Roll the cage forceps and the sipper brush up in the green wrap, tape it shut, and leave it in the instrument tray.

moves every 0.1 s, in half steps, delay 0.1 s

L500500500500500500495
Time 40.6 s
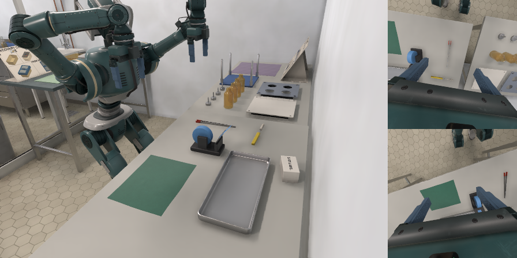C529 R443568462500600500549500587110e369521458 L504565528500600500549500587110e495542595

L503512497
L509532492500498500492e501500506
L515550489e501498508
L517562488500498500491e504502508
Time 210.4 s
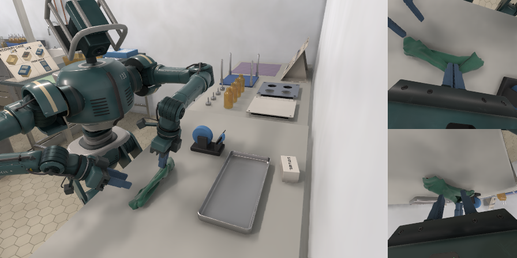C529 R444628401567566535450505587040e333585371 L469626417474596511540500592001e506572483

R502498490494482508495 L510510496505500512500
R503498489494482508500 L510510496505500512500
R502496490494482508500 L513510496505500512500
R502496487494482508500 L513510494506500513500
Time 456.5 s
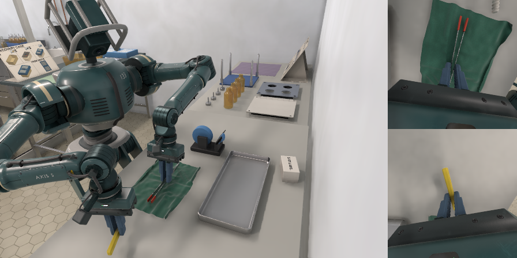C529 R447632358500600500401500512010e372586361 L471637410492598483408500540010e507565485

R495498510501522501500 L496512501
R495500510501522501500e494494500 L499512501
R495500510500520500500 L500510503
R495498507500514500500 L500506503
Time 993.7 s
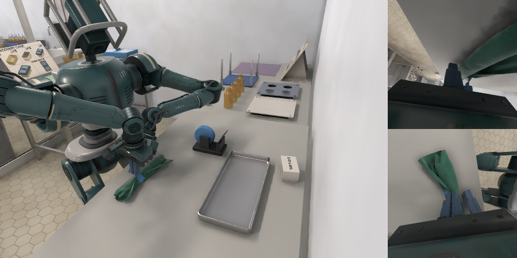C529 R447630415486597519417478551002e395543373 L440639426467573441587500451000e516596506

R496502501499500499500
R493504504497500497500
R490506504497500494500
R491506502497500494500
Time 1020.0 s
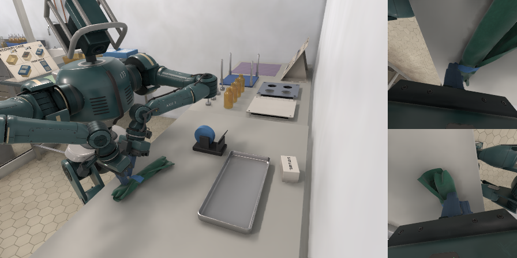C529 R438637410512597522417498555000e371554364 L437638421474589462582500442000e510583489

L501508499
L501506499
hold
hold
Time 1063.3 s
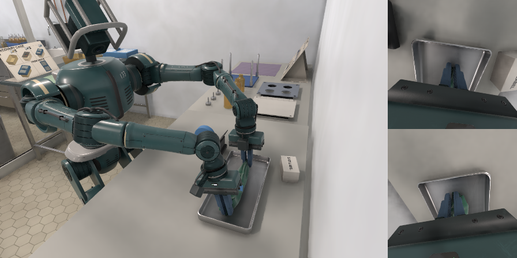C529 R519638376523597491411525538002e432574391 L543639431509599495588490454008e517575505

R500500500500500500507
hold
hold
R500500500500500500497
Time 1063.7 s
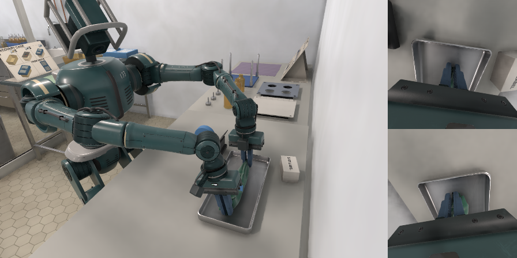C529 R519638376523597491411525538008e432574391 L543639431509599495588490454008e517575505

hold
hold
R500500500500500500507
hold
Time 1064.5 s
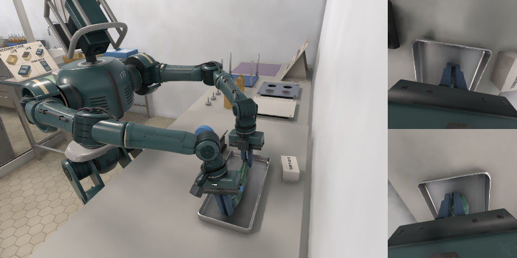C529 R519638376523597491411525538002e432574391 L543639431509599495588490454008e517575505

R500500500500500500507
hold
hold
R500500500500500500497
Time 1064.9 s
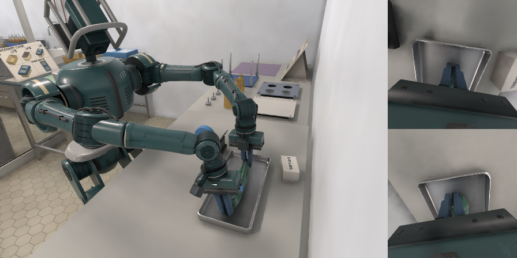C529 R519638376523597491411525538008e432574391 L543639431509599495588490454008e517575505

hold
R500500500500500500506
hold
hold
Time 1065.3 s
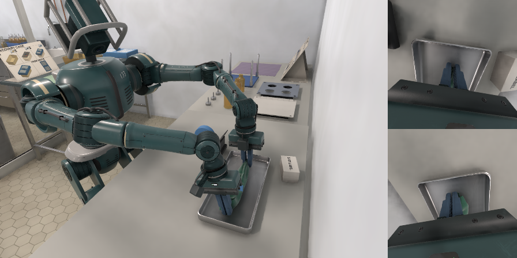C529 R519638376523597491411525538007e432574391 L543639431509599495588490454008e517575505

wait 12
R500500500500500500508 L500500500500500500507
hold
hold
hold
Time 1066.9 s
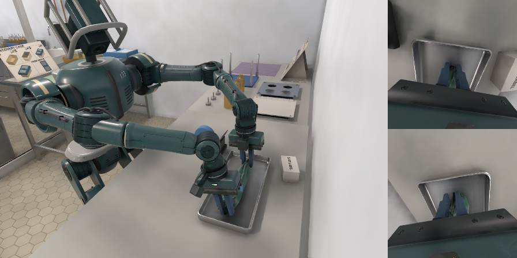C529 R519638376523597491411525538015e432574391 L543639431509599495588490454015e517575505

R500500500500500500508 L500500500500500500508
hold
R500498497
hold
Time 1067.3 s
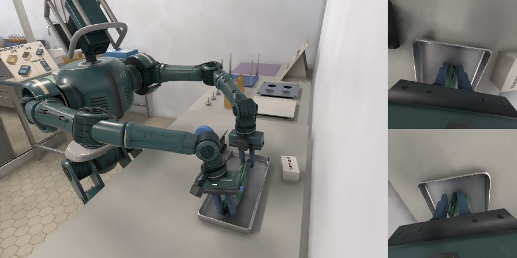C529 R519638376523597491411525538023e432574391 L543639431509599495588490454023e517575505

R500500500500500500507 L500500500500500500507
hold
R500500500 L501498501
hold
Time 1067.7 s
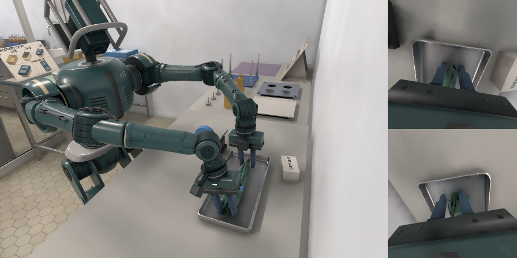C529 R519638376523597491411525538030e432574391 L543639431509599495588490454030e517575505

R500498497 L500498503
R497496494 L503496506
R496492490500500500503 L505492509500500500503
R496490490 L505490509
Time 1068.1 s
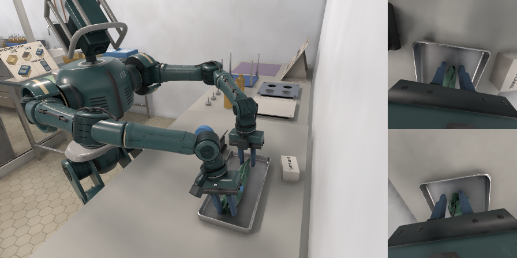C529 R518637374523597491411525538033e432574391 L544638432509599495588490454033e518575506

R496490490 L504490510
R495492491 L504492510
R493488493 L504488507
R493482495 L500480503
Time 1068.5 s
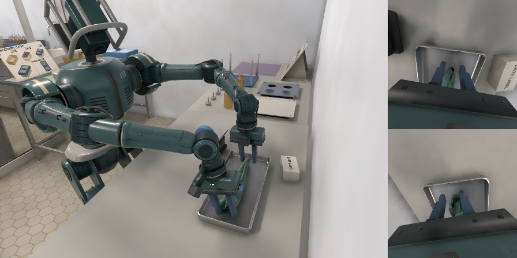C529 R517635373523597491411525538033e431573390 L545636434509599495588490454033e518574508

R493476498500500500504 L497474503500500500504
R493474501 L497474503
R494472500500500497500 L498474504
R494472500500500497497 L499474501500500500497
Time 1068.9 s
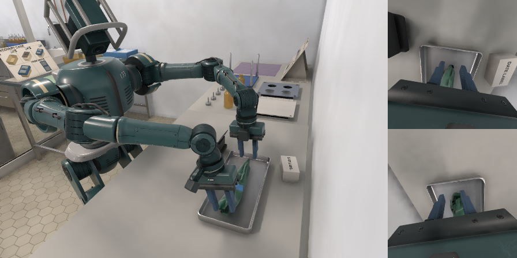C529 R516630372524597491411526538037e429569388 L544631435509599495588490454037e518571509

R494472500499500499500 L499474501
R496474501499500499500 L499474501
R494476500 L500474503
R493474498 L499474501
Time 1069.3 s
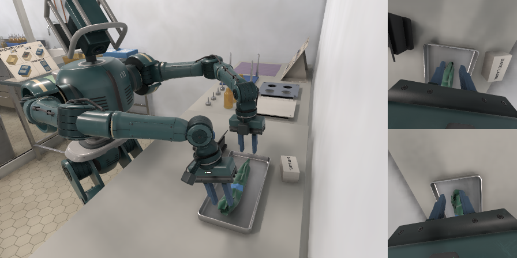C529 R515624372525596490411527538034e427566386 L544625435509599495588490454034e518569509

R494478500 L499480501
hold
hold
L500500500
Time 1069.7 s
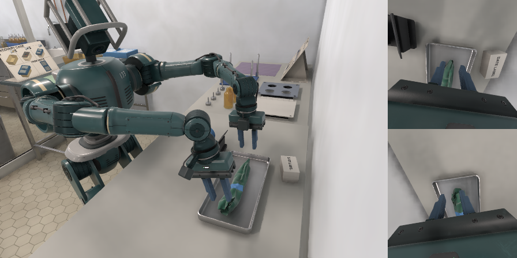C529 R514622372525596490411527538034e426564385 L544623435509599495588490454034e518568510

hold
R494492500500500500507 L496490501500500500507
R484480501 L491476502
R477468502503500500509 L486464505500500500512
R476464503 L484460506
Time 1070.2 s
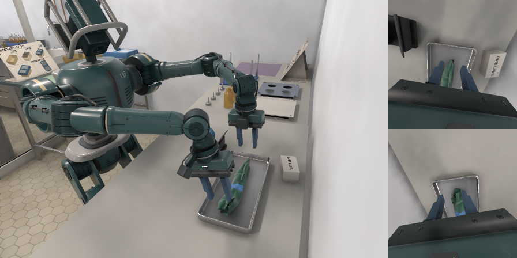C529 R512619372525596490411527538045e423561383 L543620435509599495588489454045e518566511

R476464503503500500506 L484460506500500500506
R476464500503502500500 L483462505
R476464500504502502507 L483462505500500500507
R476466500 L483462505
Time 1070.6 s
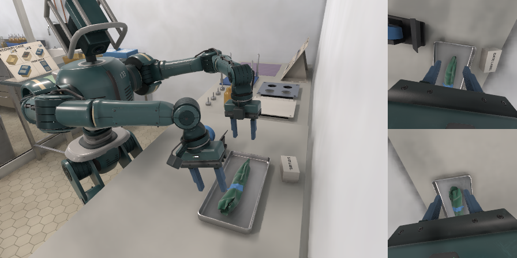C529 R507611373525596492412526539057e418557380 L539612437509599495588489454058e518563512

R471468504503500503504 L477464507499500501504e497478508
R463470504506500503500 L466468510e499478517
R456472508507500505504 L457470512497502503503e499484523
R454474506506500503500 L454472512496502504500e500488524
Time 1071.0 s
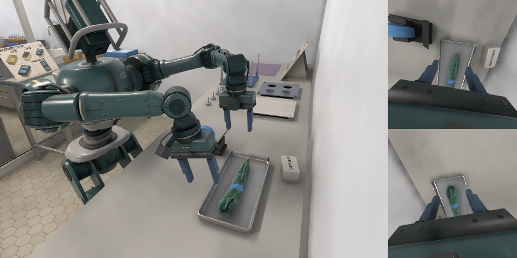C529 R500605373523597495411523540068e412553377 L533604438509599494588489454067e518559516

R454476509506502503504 L454474515496502504505
R453472508506502503500 L453470513496500504500
R453474508507500505504 L451472515496500504504
R454472506507500505500 L452470516494502503500
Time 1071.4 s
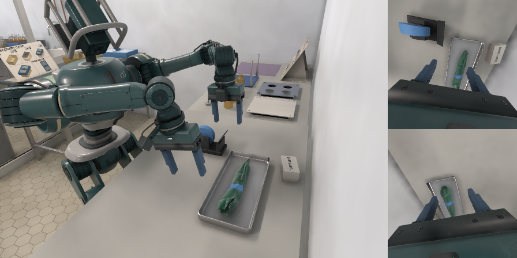C529 R491600375521598498411520541076e403550374 L524598441506599490588490453076e518557520

R456472508507500505504 L455470516494502503503
R453474508507502505500 L455470516496502504500
R462482505 L464478514
R480492502501500501500
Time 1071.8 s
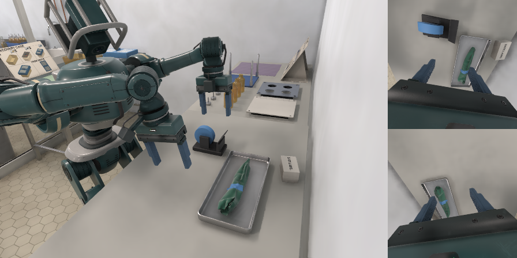C529 R481594377518598503411515543080e396548371 L514592445504599487587490452079e517555524

R496498501 L496498501
hold
hold
hold
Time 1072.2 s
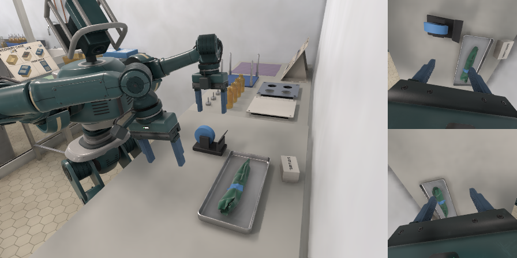C529 R480593377518598503411515543080e395548371 L513592445504599487587490452079e517555524

hold
hold
hold
hold
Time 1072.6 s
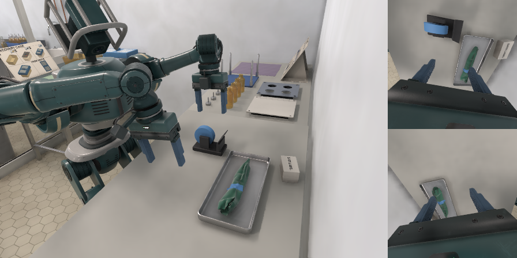C529 R480593377518598503411515543080e396548371 L513592445504599487587490452079e517555524

hold
hold
hold
hold
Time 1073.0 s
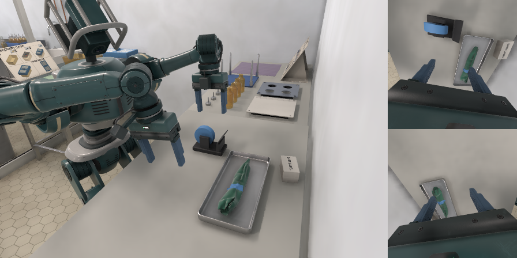C529 R480593377518598503411515543080e396548371 L513592445504599487587490452079e517555524

done
